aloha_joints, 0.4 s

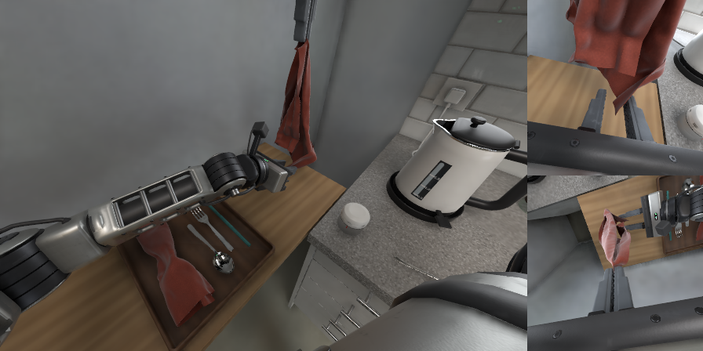R joints 141 34 -123 72 -53 101 9, 477 -250 378, 4 1 -100, -36 93 0, 2. L joints 62 4 -81 92 -142 40 28, 437 -225 102, 35 -80 -49, -91 -40 0, 26. Torso joints 476. Base. Head -22 45. Camera 115 -31 442, 66 -27 -71, -37 -93 0
[1.083, 0.074, -1.421, 1.599, -2.477, 0.692, 0.490, 0.23, 2.454, 0.600, -2.140, 1.253, -0.920, 1.759, 0.150, 0.01, 0.476, 0.000, 0.000, 0.000, -0.384, 0.785]

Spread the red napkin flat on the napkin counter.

[1.083, 0.074, -1.421, 1.599, -2.477, 0.692, 0.490, 0.23, 2.454, 0.600, -2.140, 1.253, -0.920, 1.759, 0.149, 0.00, 0.476, 0.000, 0.000, 0.000, -0.383, 0.785]
